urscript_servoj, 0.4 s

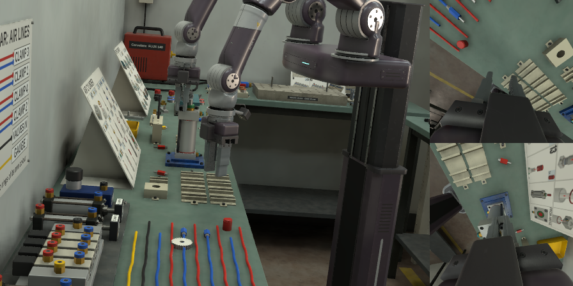R joints -13 40 34 79 0 27 -61, 471 -91 182, 0 0 -100, 96 -27 0, 12. L joints 20 56 29 70 0 25 -1, 473 339 111, 0 0 -100, 34 -94 0, 39. Torso joints 925. Base. Camera 930 1868 543, -27 -93 -22, -96 26 9
servoj([-0.2349, 0.6959, 0.5871, 1.3854, -0.0018, 0.4663, -1.0594]) # right
rq_move(222) # right
servoj([0.3502, 0.9731, 0.5098, 1.2280, 0.0077, 0.4297, -0.0099]) # left
rq_move(150) # left
set_torso([0.925])
set_base([0.000, 0.000, 0.0000])

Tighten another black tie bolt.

servoj([-0.2194, 0.7146, 0.5741, 1.3625, -0.0042, 0.4904, -0.1449]) # right
rq_move(255) # right
